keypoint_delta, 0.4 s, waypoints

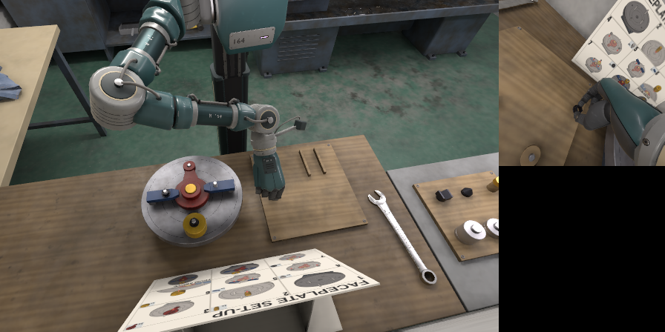R 80 696 402, 0 100 0, 24 0 -97, 4, tips 15 33 124, 16 60 125, 7 44 67, -10 40 59, -21 40 54. Base. Camera 734, 2 82 58, 100 -2 0

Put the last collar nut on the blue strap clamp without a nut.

R495455499496499495498499505t501510497i502489496m500500495r499502497l500501498
